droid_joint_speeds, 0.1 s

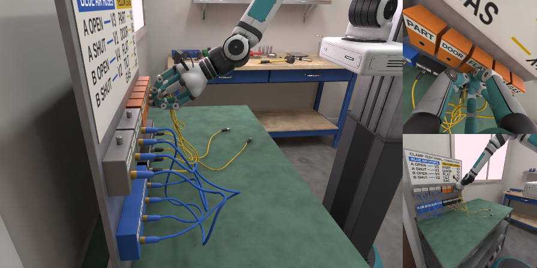R joints -30 50 94 47 -29 79, 766 307 282, 86 8 -51, -7 -96 -28, 2, tips 0 -7 142, 8 -2 143, 3 5 141, -4 13 144, -11 -9 144. Torso joints 889. Base. Camera 638 1001 520, 1 -90 -45, -100 -1 1

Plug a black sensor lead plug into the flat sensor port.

[0.00, -0.01, -0.01, 0.02, 0.01, -0.02, 0.92, 0.000, -0.022, 0.014, 0.019, -0.008, 0.019, 0.013, 0.013, 0.023, -0.005, 0.021, 0.019, -0.017, -0.022, 0.019, 0.000, 0.000, 0.000, 0.00]
